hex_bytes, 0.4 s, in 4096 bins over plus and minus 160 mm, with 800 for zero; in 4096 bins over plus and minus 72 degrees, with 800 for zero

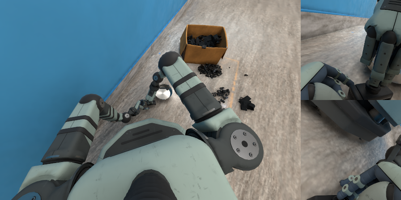R 8 679 326, 0 100 0, -53 0 -85, 1, tips 13 28 104, 19 39 105, 5 43 105, -8 36 47. L -23 710 318, 86 49 17, 20 0 -98, 31, tips 12 -10 104, 13 -69 105, 5 -37 62, -9 -34 55. Head -17 63. Camera 734, 0 89 45, 100 0 0

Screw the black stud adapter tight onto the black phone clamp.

800800800800800800F5880D7B681081184D81580284781E8008008008008008008008008009E6800800800800800800800800800800800800800800
